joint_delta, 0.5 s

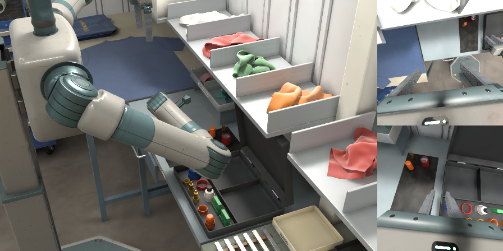R joints 56 14 -95 116 23 -100 99, 508 27 95, 52 -1 -85, 0 -100 1, 35. L joints 72 70 -47 125 101 -115 55, 439 407 417, 0 0 -100, 0 -100 0, 128. Torso joints 784. Base. Camera 7 -1286 1191, 28 77 -58, 94 -35 -2

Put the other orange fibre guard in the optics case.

R525343524256522573447500 L500500500500501500501500 B500500500
